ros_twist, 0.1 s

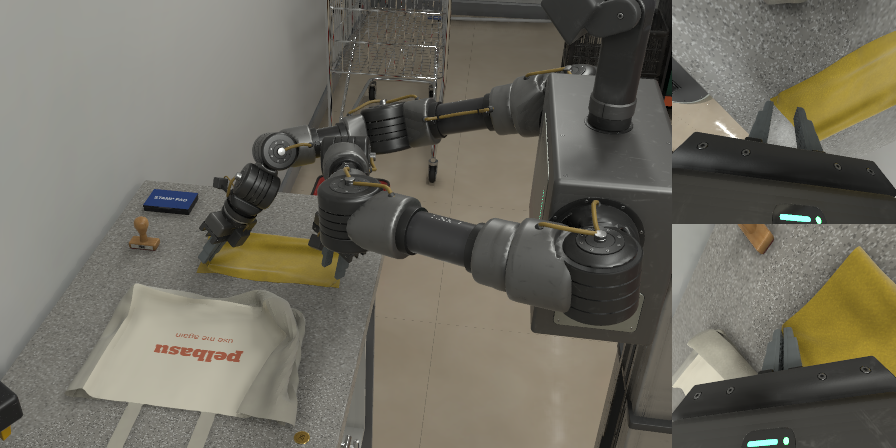R 770 -180 942, 55 8 -83, -40 -85 -35, 3. L 497 -163 961, 18 -14 -97, 76 -60 23, 30. Camera 239 1149 1969, 16 -81 -56, -98 -18 -1

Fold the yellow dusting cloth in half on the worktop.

right_twist: {linear: {x: 0.007, y: 0.012, z: -0.024}, angular: {x: 0.00, y: 0.00, z: 0.00}}
right_gripper: {position: 0.006}
left_twist: {linear: {x: 0.000, y: 0.000, z: 0.000}, angular: {x: 0.00, y: 0.00, z: 0.00}}
left_gripper: {position: 0.030}
